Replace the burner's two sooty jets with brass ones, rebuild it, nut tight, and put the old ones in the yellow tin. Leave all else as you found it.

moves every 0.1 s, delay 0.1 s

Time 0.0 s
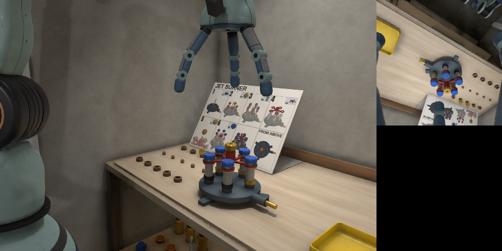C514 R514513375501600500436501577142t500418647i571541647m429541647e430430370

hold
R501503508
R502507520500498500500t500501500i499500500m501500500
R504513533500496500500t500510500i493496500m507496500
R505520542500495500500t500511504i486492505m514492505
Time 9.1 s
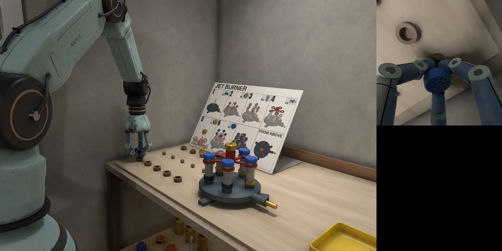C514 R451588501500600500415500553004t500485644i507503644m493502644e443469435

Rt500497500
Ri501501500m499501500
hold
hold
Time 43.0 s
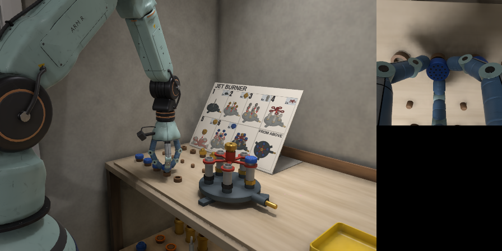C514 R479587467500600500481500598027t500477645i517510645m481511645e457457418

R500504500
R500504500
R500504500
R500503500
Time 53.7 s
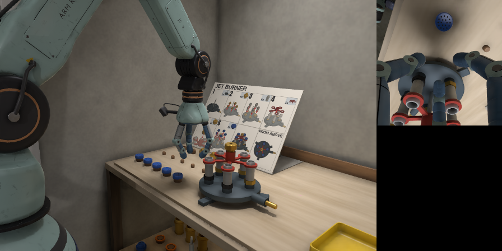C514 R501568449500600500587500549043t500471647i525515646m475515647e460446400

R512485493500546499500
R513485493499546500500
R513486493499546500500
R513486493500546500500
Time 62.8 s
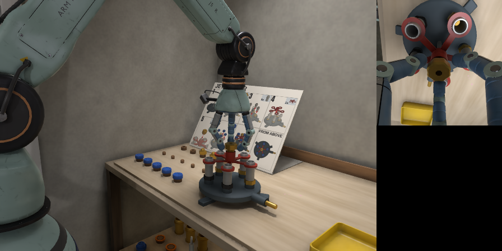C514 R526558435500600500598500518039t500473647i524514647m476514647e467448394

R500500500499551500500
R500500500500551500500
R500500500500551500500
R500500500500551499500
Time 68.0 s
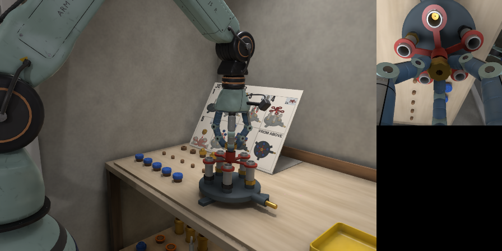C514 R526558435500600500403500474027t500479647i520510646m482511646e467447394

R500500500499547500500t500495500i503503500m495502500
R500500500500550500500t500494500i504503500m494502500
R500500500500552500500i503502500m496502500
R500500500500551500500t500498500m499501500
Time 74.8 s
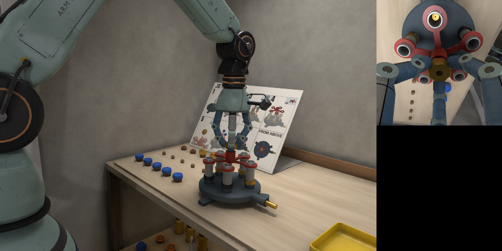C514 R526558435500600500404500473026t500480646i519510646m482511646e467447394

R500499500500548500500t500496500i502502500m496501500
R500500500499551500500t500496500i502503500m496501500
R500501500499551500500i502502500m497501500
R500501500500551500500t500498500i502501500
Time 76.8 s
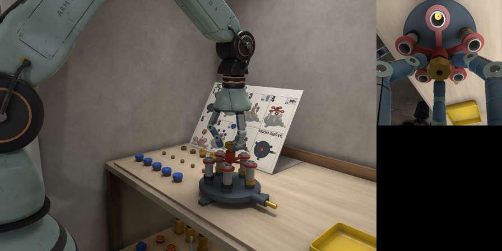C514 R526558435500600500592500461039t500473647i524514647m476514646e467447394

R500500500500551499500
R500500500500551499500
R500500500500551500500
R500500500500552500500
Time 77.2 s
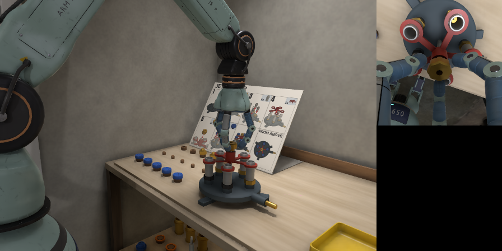C514 R526558435500600500539500408039t500473647i524514647m476514646e467447394

R500500500499551500500
R500500500499551500500
R500500500499549499500t500505500i495497500m503498500
R500500500500543499500
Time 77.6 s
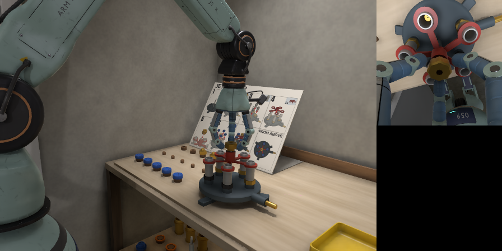C514 R526558435500600500463500407039t500473647i524514647m476514646e467447394

R500500500500529500500t500505500m503498500
R500500500500505500500t500505500i495497500m503498501
R500500500500481500500t500503500i499500500m503498501
R499500500500463500500t500499500m504498500
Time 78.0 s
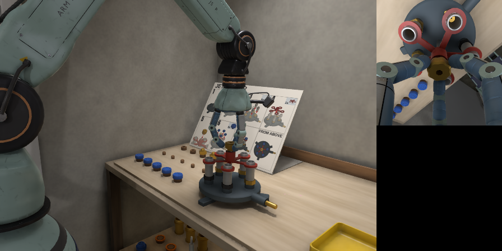C514 R526558435500600500440500420029t500478647i519512647m480512647e467447393

R499500500500453500500t500502499i497498499m502499499
R500500500500449500500t500509497i490493496m508496496
R500500500500449501500t500515494i483489492m514492493
R500500500500449501500t500517492i480487488m520491489
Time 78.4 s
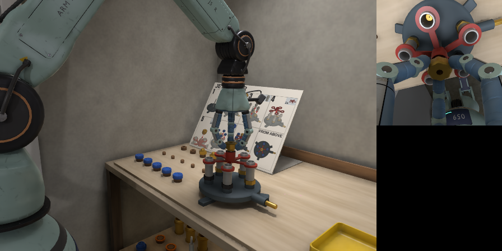C514 R526558435500600500506500400026t500479647i518512647m481510647e467447394

R500499500501449500500i481486488
R500499500501449500500
R501499500500449501500
R501499500500449501500m519492490
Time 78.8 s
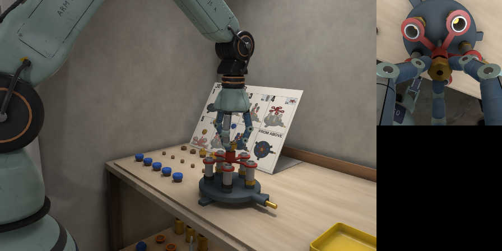C514 R526558435500600500574500433025t500480646i517512647m482509646e467447394

R500499500501448500500
R500499500501449500500
R500499500500449501500
R500499501500449501500i482485489m520493490
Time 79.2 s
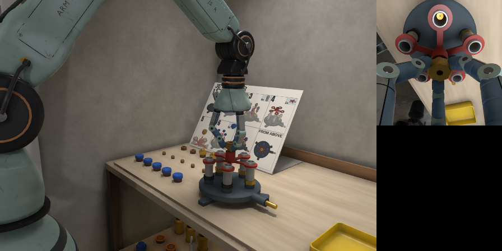C514 R526558435500600500600500505025t500480646i517512647m481509646e467447393

R500499501500450500500
R500499501501450500500
R500499501501448501500
R500499501500449501500
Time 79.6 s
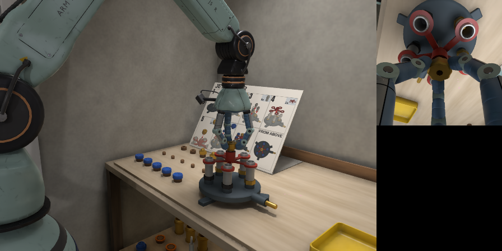C514 R526558435500600500569500573025t500480646i517511647m482509646e467447393

R500499501500449500500
R500499501501449500500i482485489m520494491
R499499501501449500500
R499499501500448500500
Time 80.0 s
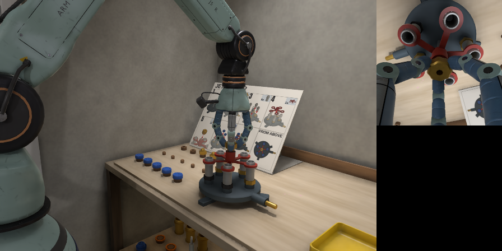C514 R526558435500600501498499600025t500480646i518511647m482509646e467447393

R499499501500448500500
R499499500500449501500
R499499500500449501500
R499499500500450500500
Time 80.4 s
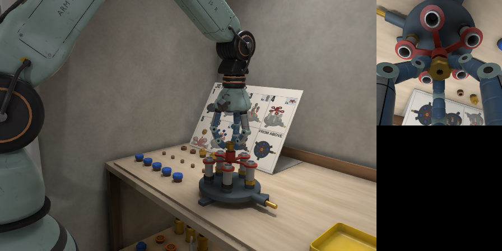C514 R526558435500600500428500569025t500480646i518510647m483510646e467447394

R499499500500449500500
R499499500500449500500
R499499500501450501500
R499499499501458501500
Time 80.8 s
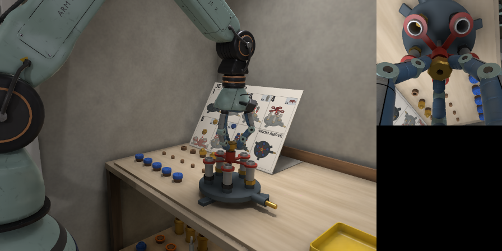C514 R526558435500600500400500500025t500480646i518510647m483510646e467447394

R500499499500468500500
R500499499500483500500
R500499499500494500500
hold
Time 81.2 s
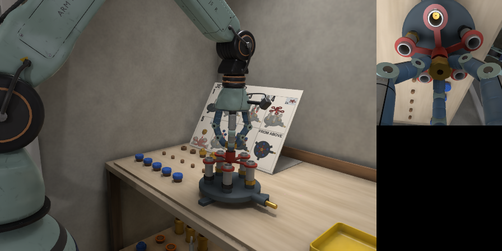C514 R526558435500600500408500462025t500480646i518510647m483510646e467447394

hold
R500499499500513500500t500508497i490492495m510497496
R500499499500527499500t500501500i499500500m501500500
R500499499500540499500t500498500i501501500m498501500
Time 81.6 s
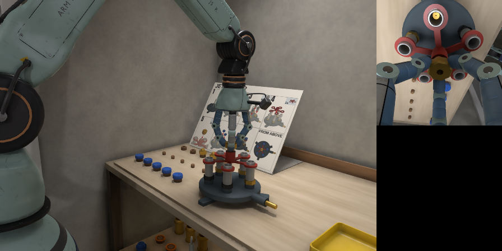C514 R526558435500600500404500473026t500480647i519510647m483510646e467447393

R500500499500548500500t500496500i503502500m496502500
R500500499499551500500t500494499i505503499m494503499
R500500500499551500500t500494499
R500500501500551500500t500497500i502502499m497502500
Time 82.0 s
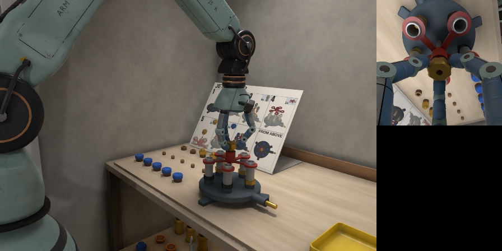C514 R526557435500600500409500543036t500474647i523513647m478513646e467447393

R500500500500551500500
R500500500500551500500
R500500500499551500500
R500500500499551500500
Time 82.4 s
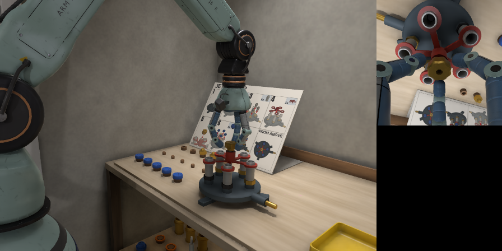C514 R526557435500600500465500594040t500472647i524514646m476514646e467447393

R500500500500551499500
R500500500500551499500
R500500500500551500500
R500500500500551500500
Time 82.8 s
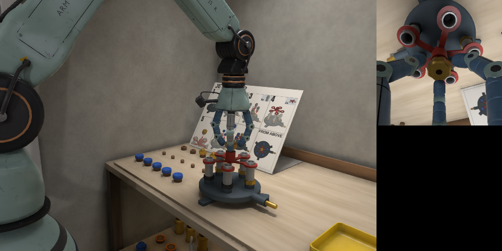C514 R526557435500600500540500592040t500472647i524514646m476514646e467447393

R500500500499552500500
R500500500499551500500
R500500500500551500500
R500500500500552499500
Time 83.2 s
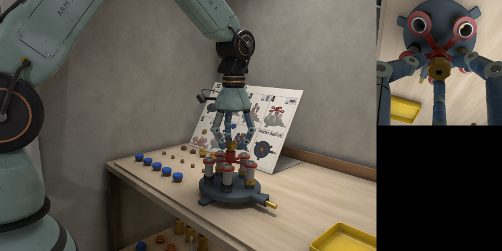C514 R526557435500600500593500537040t500472647i524514646m476514646e467447393

R500500500500551499500
R500500500500551500500
R500500500500551500500
R500500500499551500500
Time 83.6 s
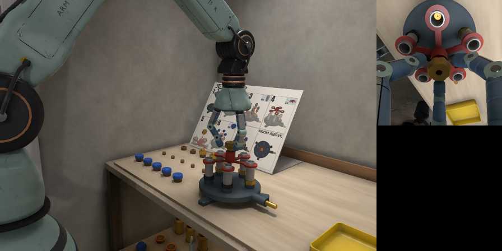C514 R526557435500600500592500461040t500472647i524514646m476514646e467447393

R500500500499551500500
R500500500500551499500
R500500500500551499500
R500500500500552500500
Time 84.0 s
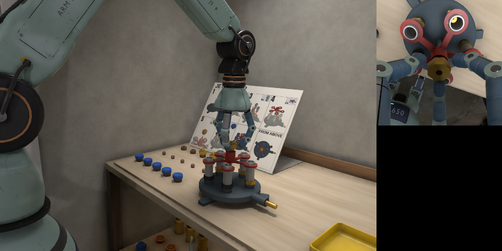C514 R526557435500600500539500408040t500472647i524514646m476514646e467447393

R500500500499551500500
R500500500499551500500
R500500500500549499500t500505500i496498500m504498500
R500500500500543499500
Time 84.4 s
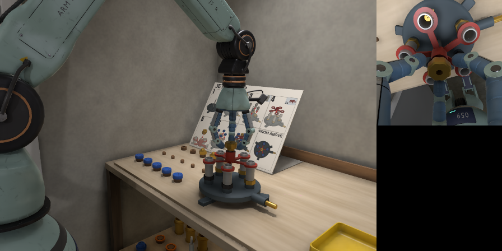C514 R526557435500600500463500407039t500472647i524514646m476514646e467447393

R499500500500530500500t500505500i496498500m504498500
R500500500500506500500t500505500i496498500m504497500
R500500500500481500500t500505500i496497500m504497500
R500500500500462500500t500500499i496497500m499500500
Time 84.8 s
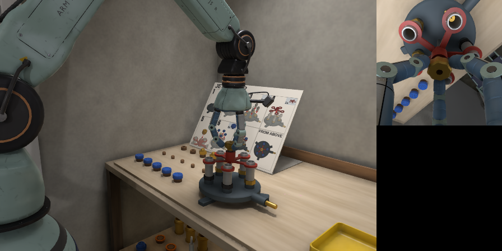C514 R526557435500600500440500420029t500478647i519512647m480511647e467447393

R500500500500453500500t500504498i496497498m505498498
R500500500500449500500t500510495i490493494m513495494
R500500500500448501500t500516493i484489490m520491490
R500499500500449501500t500516493i483488490m520490490
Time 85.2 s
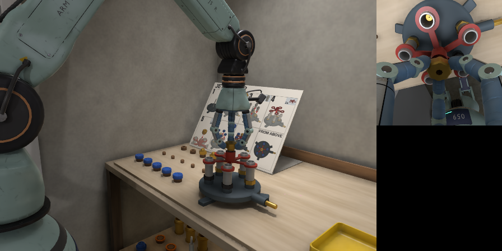C514 R526558435500600500507500400026t500479646i517512646m481510646e467447394

R500499500501450500500
R500499500501449500500i484487490
R500499500500449500500
R500499501500448501500
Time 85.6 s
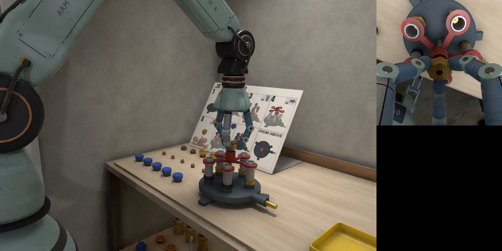C514 R526558435500600500574500433025t500480646i517512646m482510646e467447393

R500499501501449501500
R500499500501449500500
R500499500500449500500
R500499501500449500500
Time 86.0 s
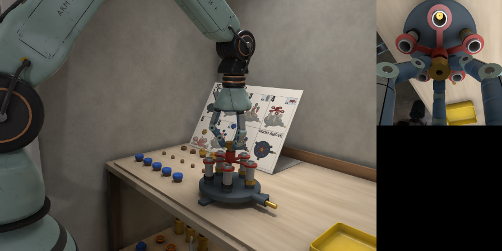C514 R526557435500600500600500504025t500480646i517512646m482511646e467447393

R500499501501449501500
R500499500501448501500
R500499501500448500500
R500499501500449500500
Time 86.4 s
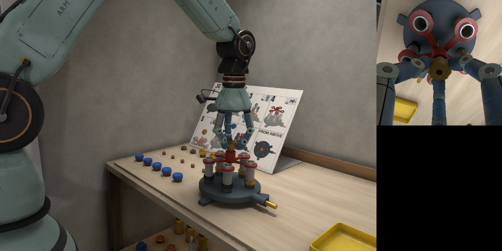C514 R526557435500600500568500573025t500480646i517511646m482510646e467447393

R499499500500450501500
R499499500500450501500
R500499500501449500500
R499499500501449500500
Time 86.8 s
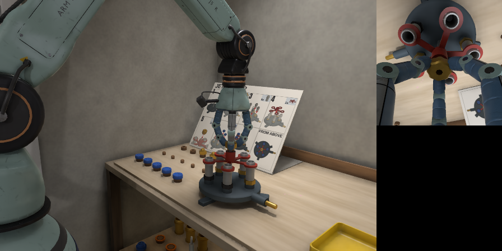C514 R526557435500600500498500600025t500480646i517511646m482510646e467447393

R499499500500449500500
R500499500500449501500i485486490
R500498500500449501500
R500498500500448500500
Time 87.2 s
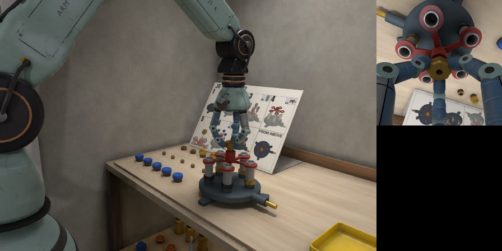C514 R526557435500600500428500570025t500480646i518510646m483511646e467447393

R499498500501449500500
R499498500501449501500t500515493i482488490m516490490
R500498500500451500500
R500499500500458500500
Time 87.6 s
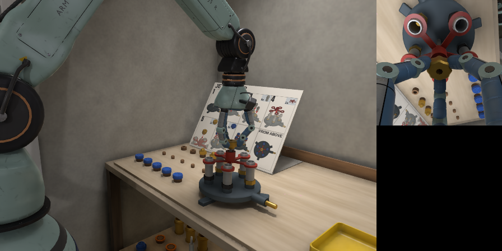C514 R526556435500600500400500500025t500480646i519510646m483511646e466447393

R500499500500468500500
R500499499500482500500
R500499500500494500500
Rt500513495i485490492m513491494
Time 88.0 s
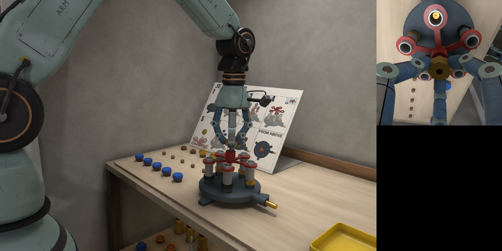C514 R526556435500600500408500462025t500480646i518510646m483511645e466447393

Rt500511496i487492494m510492495
R500499499
R500492499i488492494
R500485498500502500500
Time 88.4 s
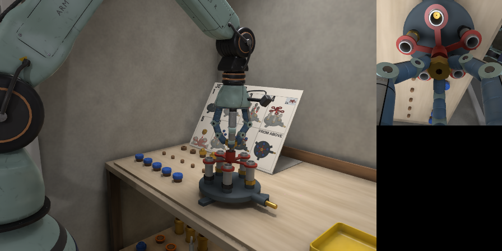C514 R526555435500600500408500461026t500479647i518510646m482510646e466446393

R501486488500509500500
R503493475500518500500
R504506465500528500500t500512494i487491493m512492494
R505517462500534500500t500514494i485490492m513491493
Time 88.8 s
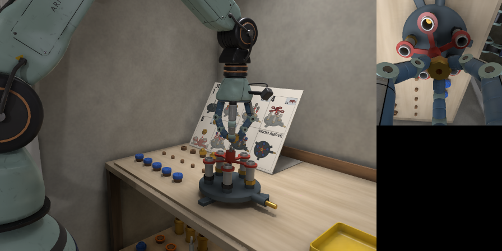C514 R527551427500600500402500480026t500479647i518510646m482510646e464444388

R504525464499536500500t500515493i483489491m515490492
R504531466499537500500t500516493i482488490m516489491
R503535470499537500500
R503537473499537500500i483488490
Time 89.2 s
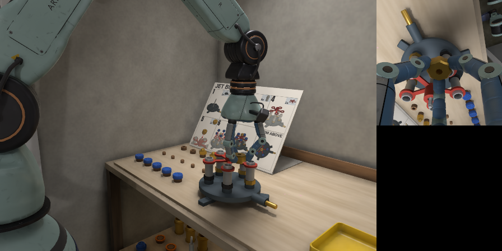C514 R529563412500600500406500535025t500479647i518510646m482510646e469446386

R502539478499536499500
R501540482500535499500
R501535487500528499500
R501527491499519500500
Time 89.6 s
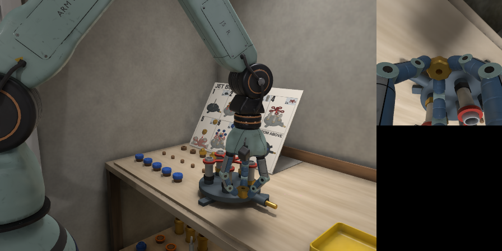C514 R530581403500600500437499578025t500479647i518510646m482510646e478452386

R500515496499510500500
hold
R500500500
hold
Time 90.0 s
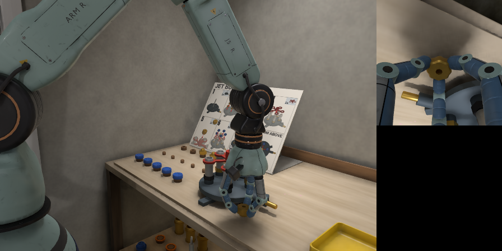C514 R530586401500600500448500585025t500479647i518510646m482510646e481454386

R500501500
R500507501
R500513501
R500509500
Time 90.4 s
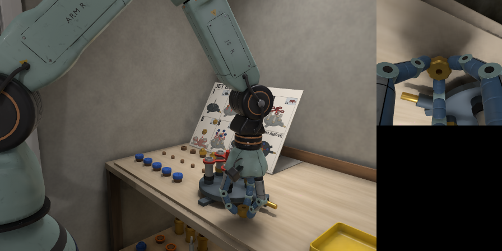C514 R530589401500600500447500585025t500479647i518510646m482510646e482456387

R500503500
hold
hold
Rt500512495i487491493m512492494
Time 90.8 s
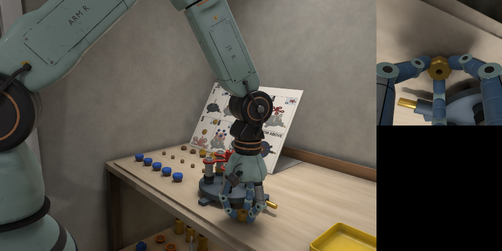C514 R530590401500600500447500585025t500479647i518511646m482510646e483457387

R500500500t500504498i495497498m504497498
R500499500t500499500i501500500m499500500
R500498500t500497500i503501500m497501500
R500493500t500495500i504502500m496502500
R500487500t500492500i507504500m493504500
R500478503t500494499i505503500m495503500
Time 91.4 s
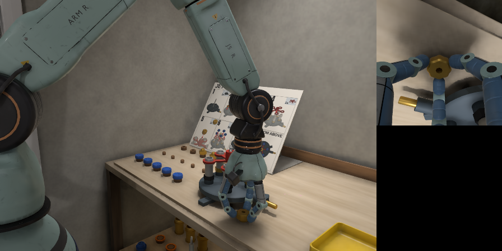C514 R530588401500600500447500585034t500475647i522512646m479512646e481455386

R499470508t500499499i502501500m498501500
R498465515t500501500
R498462520t500500501m499501500
R498462524t500503500i495497499m505498499
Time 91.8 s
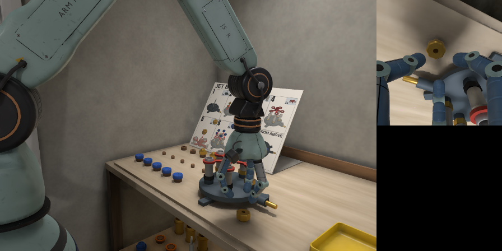C514 R530574406500600500447500585041t500471646i525514646m475514646e472448386

R497463528t500502500i499499500m501500500
R496466531t500506498i494496498m506496498
R497469535t500500501i501501501m499500501
R497478538t500499500
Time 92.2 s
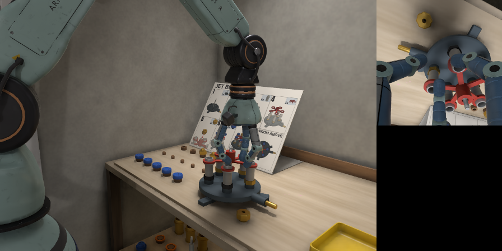C514 R528558419500600500447500585033t500475646i521512645m479512645e465444388

R496489540
R496504531t500499500
R498514519
R499511509
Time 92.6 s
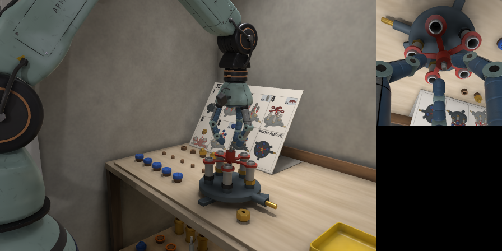C514 R526556433500600499447500585038t500473646i523514647m477513647e467447393

hold
R500500500
hold
hold
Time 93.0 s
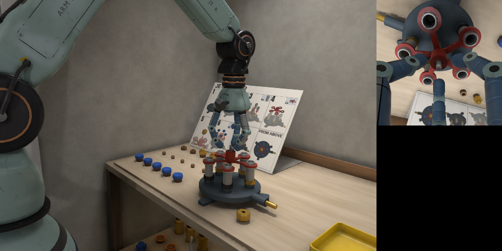C514 R526558435500600500447500585038t500473647i523514647m477513647e467447394

hold
R500507500
R499514500i499499500m501500500
R499516500t500504499i494496498m506497498
R500514500t500503500i498499500m502499500
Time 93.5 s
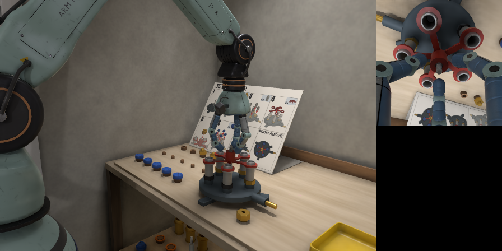C514 R526561435500600500447500585037t500473647i523513647m477513647e469449395

R500509500t500506498i493496497m506496497
Rt500499500i501500500m499501500
Rt500499501i502501501m498501501
Rt500502501i499499502m501500502
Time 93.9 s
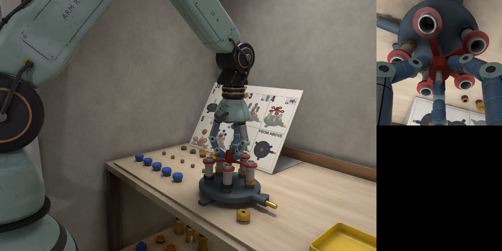C514 R526565435500600500447500585028t500477646i519510645m481511645e469450395

Ri497499501m502499501
Rt500505500i496498500m504498500
Rt500505500i495497500m504497500
Rt500500501i495497500m504498500
